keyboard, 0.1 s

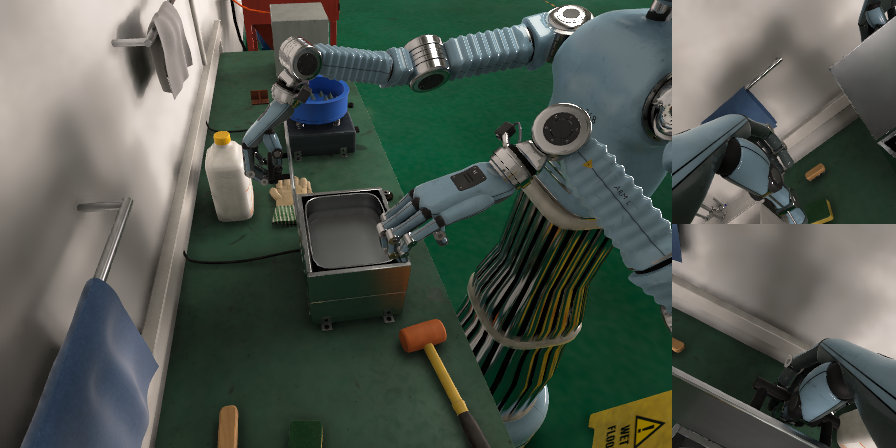R -133 518 725, 42 89 -17, -90 41 -14, 0, tips 16 82 124, 24 90 126, 7 90 126, -11 90 121, -27 92 106. L 132 456 462, -1 100 0, 98 1 20, 60, tips 16 -48 128, 25 -123 127, 6 -125 127, -11 -126 122, -28 -129 106. Camera 887, 0 67 74, 100 0 0

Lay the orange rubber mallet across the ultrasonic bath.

L> d9 f19 w2 q1 x3
